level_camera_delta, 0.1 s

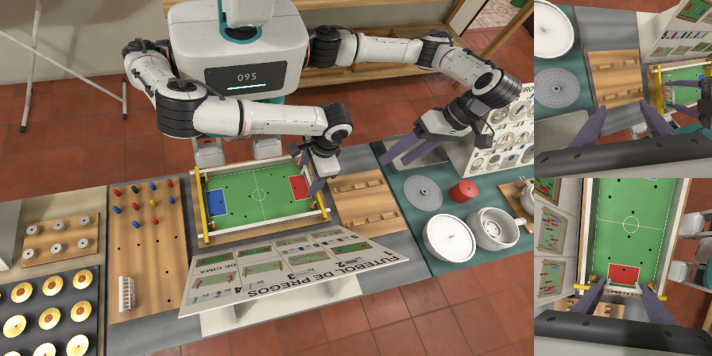R 175 695 361, -1 100 0, -23 0 97, 76. L 401 608 385, -33 94 -8, -92 -34 -22, 76. Base. Camera 747, 7 89 46, 100 -8 0

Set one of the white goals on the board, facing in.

R500505499500500500490 L500500500 B500500500
